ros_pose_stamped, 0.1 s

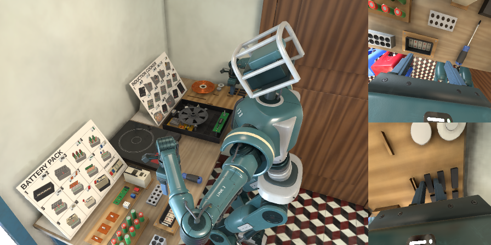R 329 -624 816, 0 0 -100, 0 -100 0, 21. L 312 312 970, 0 -1 -100, 1 -100 1, 80. Base. Camera -57 912 1856, 34 -69 -64, -91 -41 -4
right_pose: {position: {x: 0.3292, y: -0.6238, z: 0.8160}, orientation: {x: -1.000, y: 0.001, z: -0.001, w: 0.000}}
right_gripper: {position: 0.0213}
left_pose: {position: {x: 0.3121, y: 0.3125, z: 0.9700}, orientation: {x: 1.000, y: 0.004, z: 0.000, w: 0.003}}
left_gripper: {position: 0.0800}
base: {forward: 0.0000, left: 0.0000, turn_left: 0.000}

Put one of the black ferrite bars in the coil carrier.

right_pose: {position: {x: 0.3292, y: -0.6239, z: 0.8150}, orientation: {x: -1.000, y: 0.001, z: -0.001, w: 0.001}}
right_gripper: {position: 0.0003}
left_pose: {position: {x: 0.3122, y: 0.3124, z: 0.9700}, orientation: {x: 1.000, y: 0.004, z: 0.000, w: 0.003}}
